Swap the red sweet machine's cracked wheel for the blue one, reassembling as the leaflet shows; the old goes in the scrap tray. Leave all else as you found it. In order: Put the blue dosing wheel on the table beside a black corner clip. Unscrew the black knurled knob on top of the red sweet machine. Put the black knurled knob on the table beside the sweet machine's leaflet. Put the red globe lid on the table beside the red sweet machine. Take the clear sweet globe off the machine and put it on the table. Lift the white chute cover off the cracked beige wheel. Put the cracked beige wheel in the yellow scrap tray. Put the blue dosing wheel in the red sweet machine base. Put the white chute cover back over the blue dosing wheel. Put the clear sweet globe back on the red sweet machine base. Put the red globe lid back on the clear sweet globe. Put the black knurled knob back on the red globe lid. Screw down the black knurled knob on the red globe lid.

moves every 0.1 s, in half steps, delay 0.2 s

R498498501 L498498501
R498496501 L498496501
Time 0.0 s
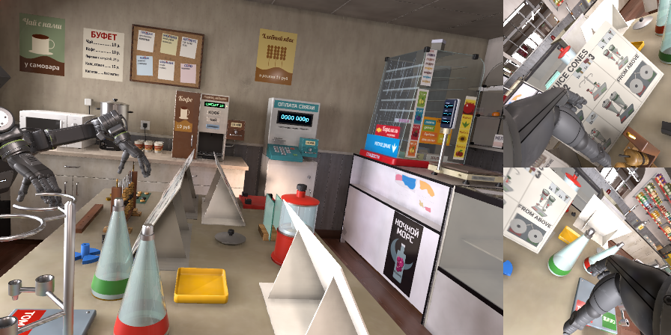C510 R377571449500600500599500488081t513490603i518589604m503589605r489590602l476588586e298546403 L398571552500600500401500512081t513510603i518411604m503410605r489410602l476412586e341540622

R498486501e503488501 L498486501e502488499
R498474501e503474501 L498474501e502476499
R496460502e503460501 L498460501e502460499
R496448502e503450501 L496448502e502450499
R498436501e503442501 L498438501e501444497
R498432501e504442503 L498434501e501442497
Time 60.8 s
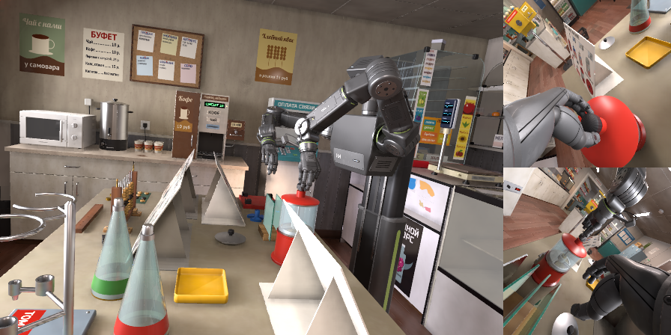C510 R526562584498596473514474404044t513510604i520567605m505567605r492534556l482533550e532507689 L549561531494598520477479595027t511482605i520443605m505442605r491464547l482465543e594470506

hold
Lt504484496i499506498m500506498
L502498499500504500500t501495499i500502499m500502499
L502498499500516500500t500501500i500499500m500499500
L499498498500536500500t500501500i500499500m500499500
L497498499500572500500t500501500i500498500m500498500e519498484
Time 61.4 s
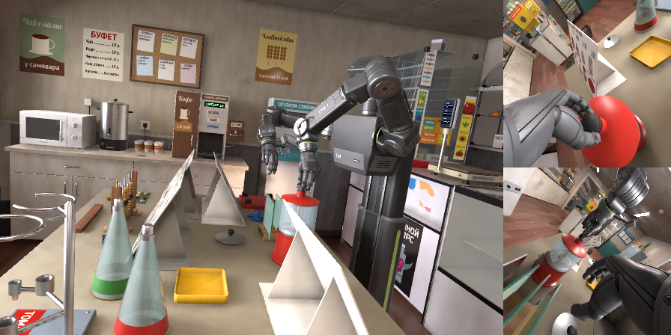C510 R526562584498596473514474404044t513510604i520567605m505568605r492534556l482533550e532507689 L549561531494598520478479595029t511483605i520442605m505442605r491464547l482465543e594469506

L498498501500606500500t500501500i500497500m500498500
L499500503500628500500t500504500i500494500m500494500r500501501l500500501e547526440
L500500504499636498500t500506499i500493500m500493500r500500503l500501503e558562411
L500500504500638500500t501503499r500501504e565592399
L499500503500638500500t501501500l501501504e571606402
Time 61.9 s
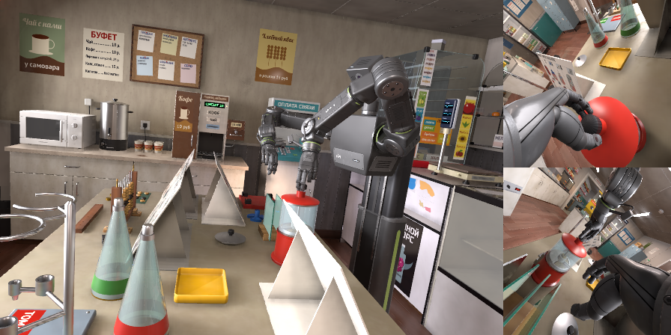C510 R526562584498596473514474404044t513510604i520567605m505568605r492534556l482533550e532507689 L549561531511598518551479584040t512488605i520436605m505435605r491464548l482466544e602473497

L499500503499638503500t501499500r500502504l501501503
L502500504499638503500r500501504l500501503
L503498505501638502500r500501503
L503498505501638502500
L504498505501638502500r500500501l501500501
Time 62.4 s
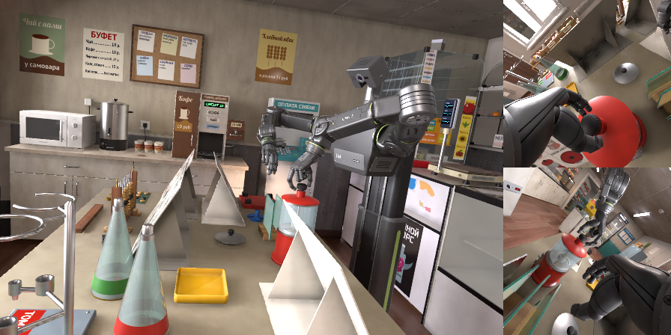C510 R526562584498596474514474404044t513510604i520567605m505568605r492534556l482533550e532508689 L549562531521598501597479508043t513489604i520433605m505433605r492466554l482467549e615489482

L504498505501638502500
L504498505503638501500
L506498504502638499500
L506500504502640499500e453526509
L508500503502638499500e444512517
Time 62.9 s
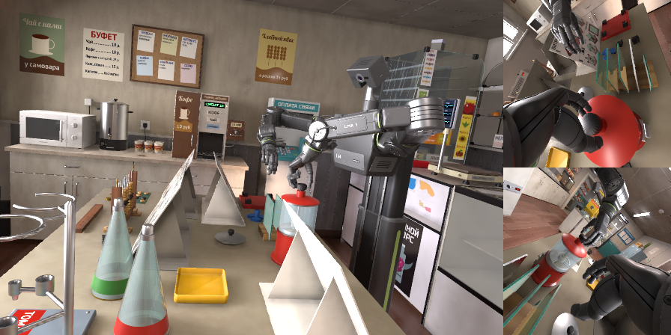C510 R526562584498596474514474404044t513510604i520567605m505567605r492534556l482533550e532508689 L549561531510598480547478415043t513489604i520433605m505433605r492466555l482467550e615497480

L506498504502626499500
L506498504502606499500e450500521
L505498502502568499500
hold
L503498501500510500500
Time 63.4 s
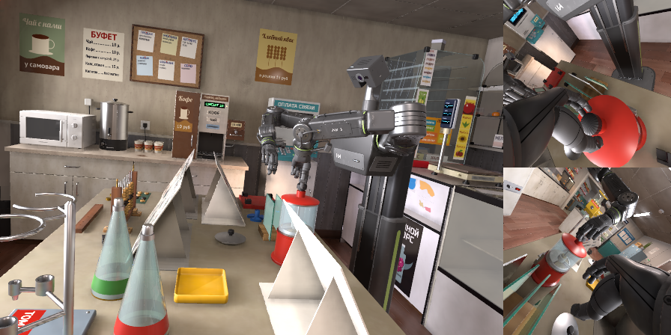C510 R526562584498596474514474404044t513510604i520567605m505568605r492534556l482533550e532507689 L550561532492598480468479407043t513489604i520433605m505433605r492466555l482467550e605499483

hold
hold
Lt500497500i500502500m500503500
Lt500492500i500508500m500508500
Lt500488500i500512500m500512500
Lt500489500i500511500m500512500
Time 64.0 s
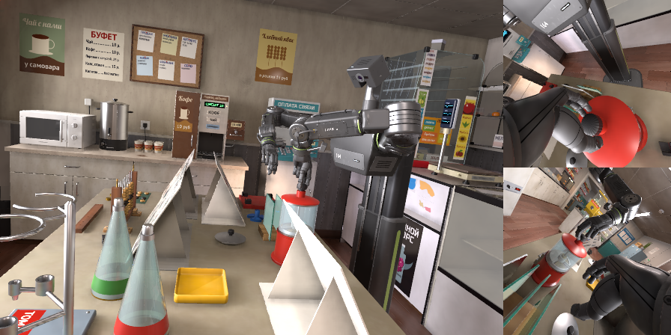C510 R526562584498596474514474404044t513510604i520567605m505567605r492534556l482533550e532507689 L550561532491598481461479410041t513488604i520434605m505435605r492466555l482467550e604499484

Lt500502500i500511500m500510500
L503500501500496500500t500494499i499501500m500501499
L502500499500480500500t501485496i498502498m500503497r500500497l500500498e504494500
L501500497500460500500t502478494i498503497m500504496
L500500500500424500500t502480495i499505498m500506497
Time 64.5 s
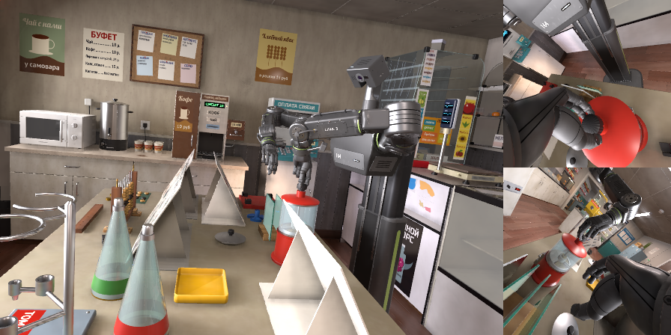C510 R526562584498596473514474404044t513510604i520567605m505567605r492534556l482533550e532507689 L550561532491598481462479410029t513485605i521444606m505443606r492466555l482467550e604498484

L499500503500394500500i499509498m500510497r500500498l501500498e541482488
L497498504500372500500r500500498
L496498502501366502500t503482496r500500498l501500498
L497498499501364502500r500500498l500500498e542482491
L496498497503364501500e532496492
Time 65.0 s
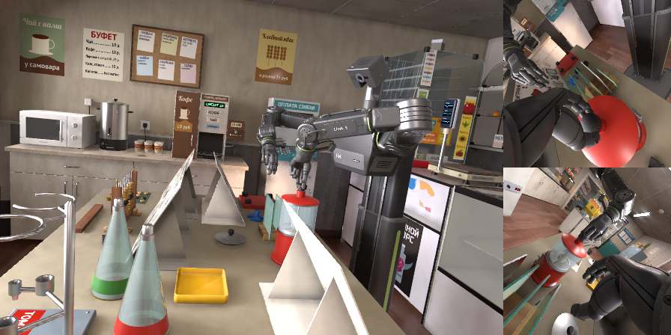C510 R526562584498596474514474404044t513510604i520567605m505568605r492534556l482533550e532507689 L549561531506598479528478406027t512482604i520443605m505442605r492466551l483467547e613494481

L496498497503362501500r500500498l500500498
L498498496501362502500
L500498496499362503500
L500500496499362503500
L500500496499362503500t503481495r500499499l500499499
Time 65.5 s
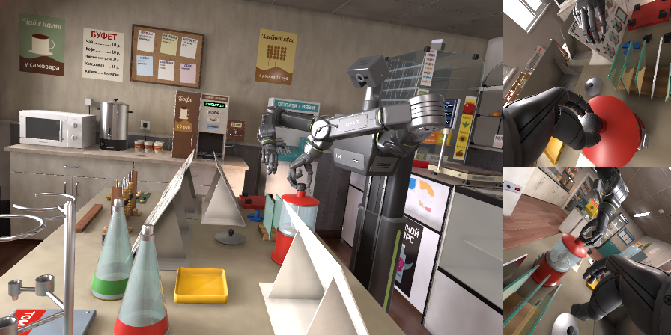C510 R526562584498596474514474404044t513510604i520567605m505567605r492534556l482533550e532507689 L549561531521598495595478477027t512482604i520443605m505443605r492466549l482467544e616491481

L502500495498362501500e437466536
L505500496498362501500e430446553
L505500496497362499500e426418579
L505500497497362499500t504481495m499509497r499499499l500499500e429410593
L507498497497364499500e436422594
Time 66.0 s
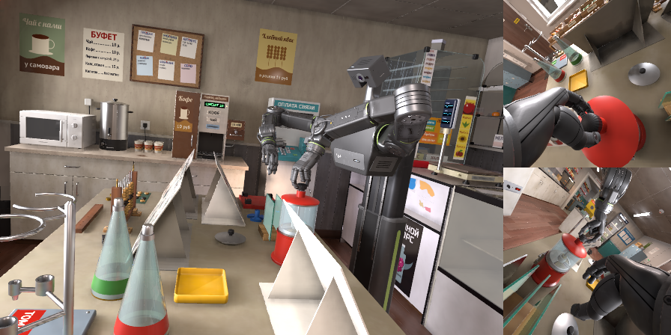C510 R526562584498596474514474404044t513510604i520567605m505567605r492534556l482533550e532507688 L549561531514598516568479570027t512482604i520443605m505443605r492466548l482466543e605482490

L505498497497374499500e448440586
L506498499497394499500
L504498498497430499500
hold
hold
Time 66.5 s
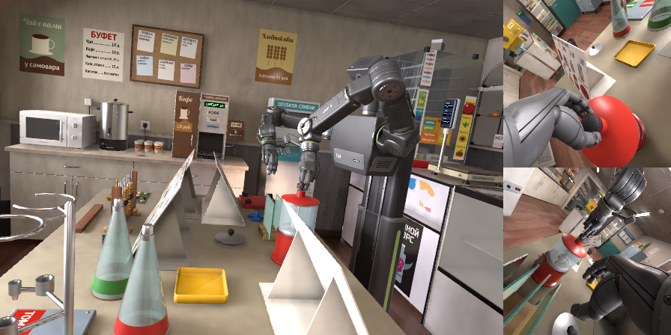C510 R526562584498596474514474404044t513510604i520567605m505567605r492534556l482533550e532508689 L549561531496598520485479597027t513482604i520443605m504443605r491465547l482466543e595470505

L502500499
hold
L502500499502500499500t502485497i499506499m500506498r500499500
Lt501495499i500502499m500502499r500499500
L502500499500504500500t500501500i500499500m500499500r500501500
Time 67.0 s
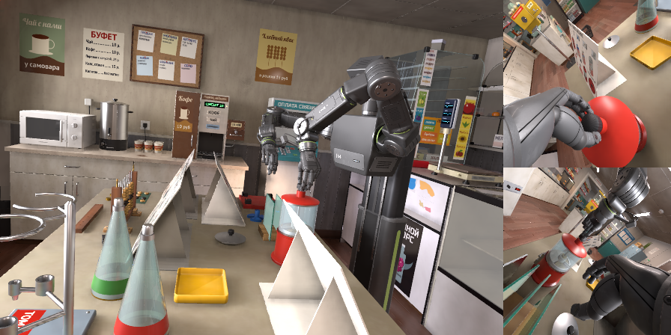C510 R526562584498596473514474404044t513510604i520567605m505567605r492534556l482533550e532508689 L549561531494598520476480595027t513482604i520443605m504443605r491465547l482466543e594470506

L502500499500518500500t500501500i500499500m500499500r500501500e503496501
L500500500500536500500t500501500i500498500m500498500
L497498499500572500500t500502500i500497500m500497500
L498498501500606500500t500505500i500494500m500493500r500500501l500500501e535500470
L498498501500628500500t500506500i500493500m501492500r500500503l500501503e547520445
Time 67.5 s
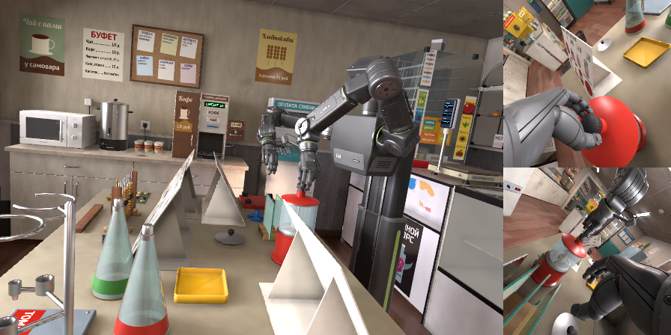C510 R526562584498596473514474404044t513510604i520567605m505567605r492534556l482533550e532508689 L549561531499598521496479598032t512485605i520440605m504440605r491465547l482466543e596470505

L500500504500636500500t500503500r500501503e557552418
L500500504501638502500m501498500r500501505l501501504e565584403
L499500503501638502500t500499500i500499500l501501503e569604406
L499498503499636503500r500500504l501500503e570600419
L502498504499636503500r500500502
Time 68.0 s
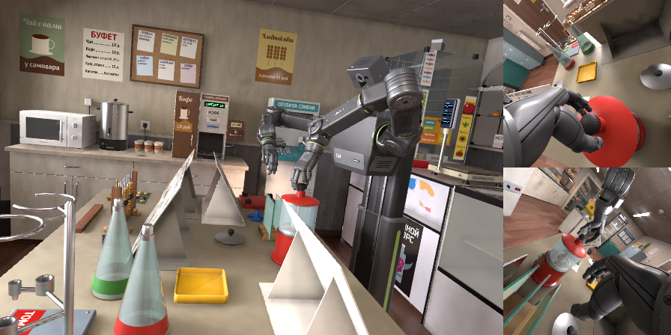C510 R526562584498596473514474404044t513510604i520567605m505567605r492534556l482533550e532507689 L549561531518598512580478555044t512490605i520434605m505433605r491466553l482467548e608481489

L502498504501638502500r500500502
L503500505501638502500l500500501
L503498505501638502500
L504500505503638501500
L504498505503638501500e481530498
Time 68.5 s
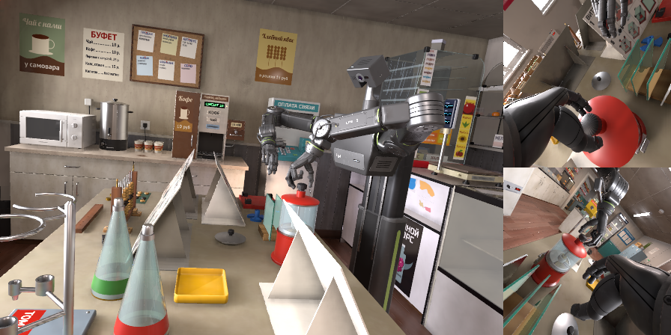C510 R526562584498596474514474404044t513510604i520567605m505567605r492534556l482533550e532507689 L549561531518598488583478449043t512489605i520433605m505433605r491466556l482467550e617493480

L506498504503638501500
L507498506502638499500
L508498503502636499500e444514517
L508498503502624499500
L505498502502606499500e447492525
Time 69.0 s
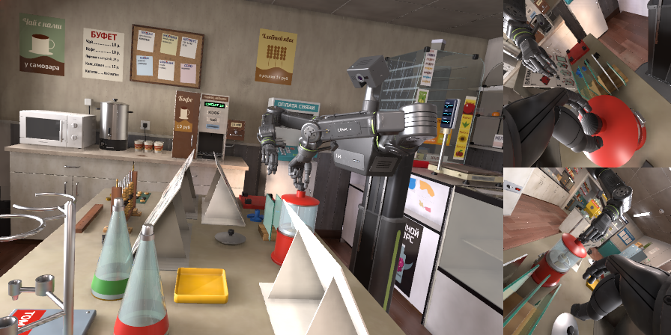C510 R526562584498596474514474404044t513510604i520567605m505567605r492534556l482533550e532507689 L550561531501598478508478403043t512489605i520433605m505433605r491466556l482467550e610499481

L505498502500570500500
L503500501
hold
hold
hold
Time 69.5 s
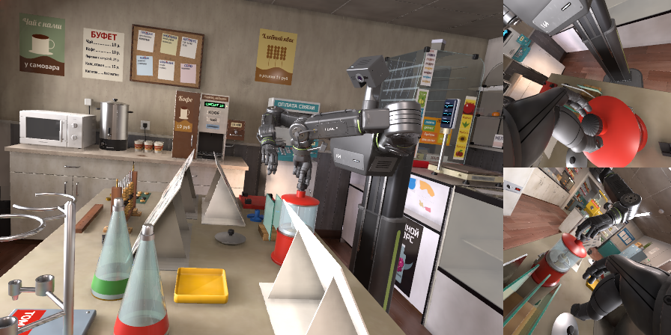C510 R526562584498596474514474404044t513510604i520567605m505567605r492534556l482533550e532507689 L550561532491598481461479411043t512489605i520433605m505433605r491466556l482467550e604498484

Lt500497500i500503500m500503500
Lt500491500i500508500m500508500
Lt500488500i500512500m500512500
Lt500488500i500511500m500512500
Lt500499499m500506500
L503498501500496500500t501492498i499501499m500501498r500500499l500500499
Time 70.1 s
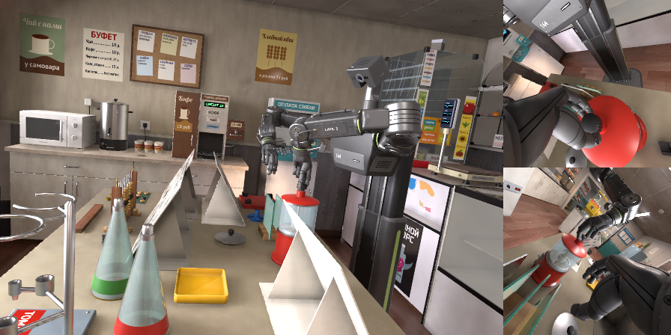C510 R526562584498596474514474404044t513510604i520567605m505568605r492534556l482533550e532507689 L550561532491598481461479411029t512483605i521442606m506442606r491466556l482467550e604498484

L502500499500480500500t502484496i498503498m500504497r500500497l500500498
L500500500500460500500t502479495i498505498m499505497
L498498501500424500500t502481495l501500498e530492488
L499498503500394500500t502481495i499509498m499509497r500500498l501499498
L496498502501374502500r500500498e550474488
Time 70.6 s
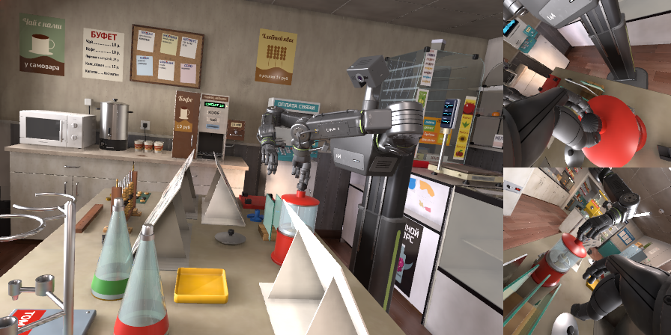C510 R526562584498596474514474404044t513510604i520567605m505568605r492534556l482533550e532507689 L549561531496598479482479404028t512482604i520442605m505442605r491466553l482467548e607498483

L496498502501366502500r500500498l500500498
L496498500503364501500r500500498l500500498e539474495
L497498499503362501500e533492491
L496498497503362501500r500499498l500500498
L496498497501362502500
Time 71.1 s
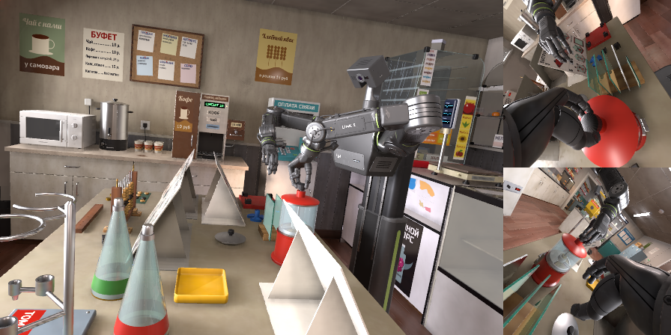C510 R526562584498596474514474404044t513510604i520567605m505568605r492534556l482533550e532507689 L549561531515598485571478432027t512482604i520442605m505442605r492466550l482466545e616493480

L498498496501362502500
L500498496501362502500r500499498l500499499
L500498496501362502500e451474527
L502498495498362501500e438464538
L502498495498360501500e427444556
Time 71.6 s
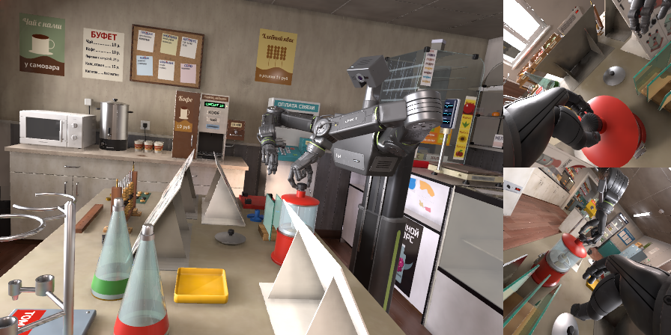C510 R526562584498596474514474404044t513510604i520567605m505567605r492534556l482533550e532507689 L549561531520598507594479527027t512482604i520442605m504442605r492465548l482466543e613490483

L505498496499360498500e427424574
L505498496499362498500e430414590
L507498497499364498500e436418599
L507498497497374499500e448440586
L508498498497392499500e459460568
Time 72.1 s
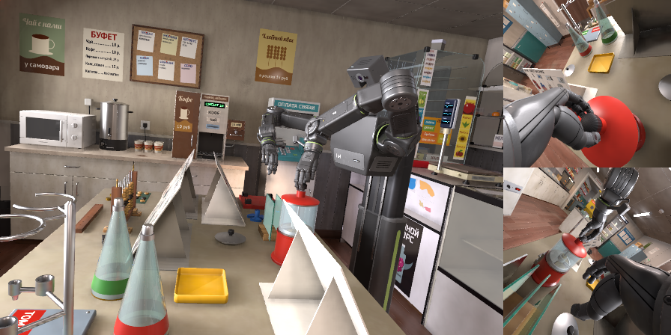C510 R526562584498596474514474404044t513510604i520567605m505567605r492534556l482533550e532507689 L549561531505598521525478594027t512482604i520443605m504442605r492465547l482465543e599474498

L505498497499430498500e474478543
L504498498
hold
hold
L504498498500498500500
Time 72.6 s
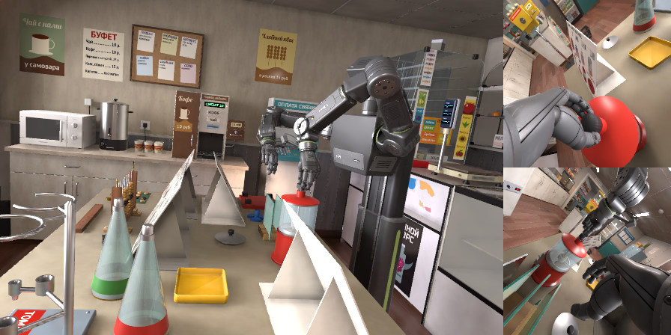C510 R526562584498596473514474404044t513510604i520567605m505568605r492534556l482533550e532507689 L549561531494598520477479595027t511482604i520443605m504442605r492465547l482465543e594469507

hold
hold
Lt502485497i499506499m501506499r500499500
L504498498502504499500t501495499i500502499m500502499r500499500
L502498499502518499500t500501500i500499500m500499500r500501500
L501498497500536500500t500501500i500499500r500501500
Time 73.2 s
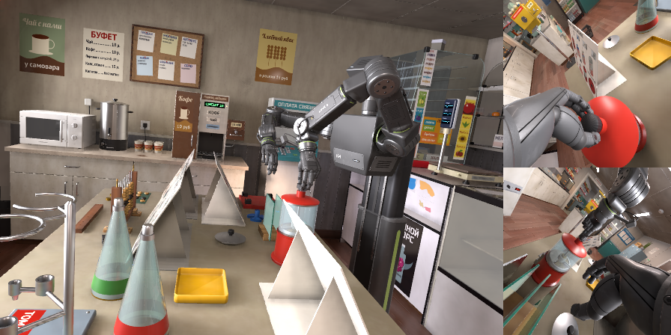C510 R526562584498596473514474404044t513510604i520567605m505568605r492534556l482533550e532507689 L549561531495598520476480595028t512483605i520443605m505442605r492464547l482465543e594469507

L499498498500572500500t500501500i500498500m500498500
L498500501500606500500t499501500i500497500m500497500
L499500503500628500500t499504499i500494500m500494500r500500501l500500501e546528439
L500500504500636500500t500505499i500493500m500494500r500502502l501502502e559560413
L498500505501638502500t501503500m500495500r500501505l500501504e567590398
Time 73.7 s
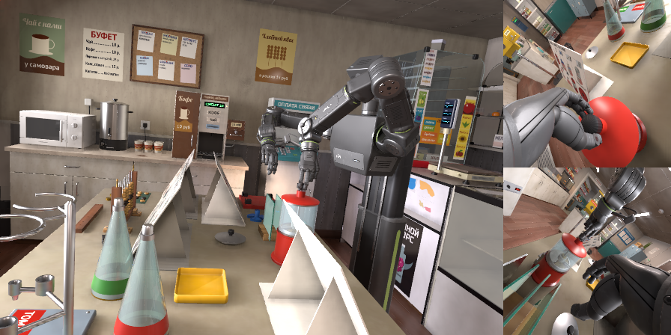C510 R526562584498596473514474404044t513510604i520567605m505567605r492534556l482533550e532507689 L549561531505598520522479595034t512486605i520439605m505439605r492465547l482465543e599470501

L497500504501638502500l500501503e571606402
L499498503501638502500m501499500r500500503e570592423
L502498504499638503500t500499500r500500502l500500501
L503498505501638502500r500500502l500500501
L503498505501640502500l500500501
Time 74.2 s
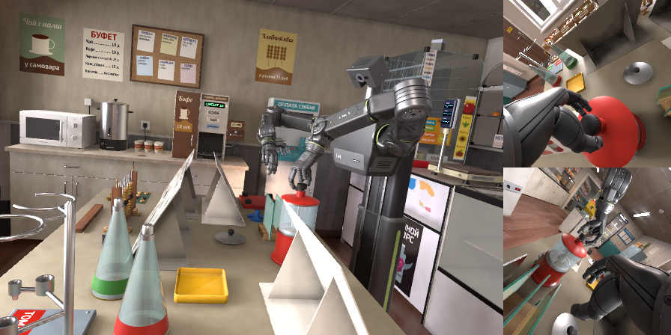C510 R526562584498596474514474404044t513510604i520567605m505568605r492534556l482533550e532508689 L549561531521598506593478529043t512489604i520433605m505433605r492466553l482467547e613488483

L503498505501640502500r500500502l500500501
L504498505501638502500l501500503
L504500505503638501500e482532495
L506500504503638501500l500500501
L507498506503640501500e455528508
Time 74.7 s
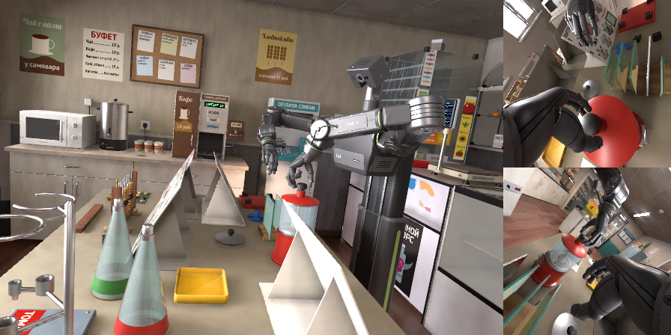C510 R526562584498596474514474404044t513510604i520567605m505567605r492534556l482533550e532507689 L549561531514597483564478426043t512489604i520433605m506433605r492466555l482467550e616496480

L508498503502636499500e446514517
L508498503502624499500
L505498502502606499500l501500500e447494525
L505498502502570499500
L503498501
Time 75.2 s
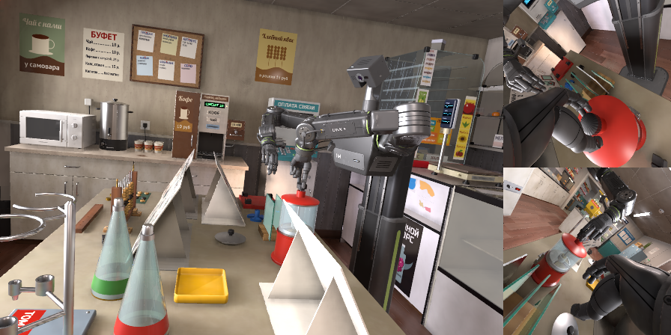C510 R526562584498596474514474404044t513510604i520567605m505568605r492534556l482533550e532507689 L550561531495598479482479404043t512489604i520433605m506433605r492466555l482467550e606499483

hold
hold
hold
Lt500497500i500503500m500502500
Lt500492500i500508500m500508500
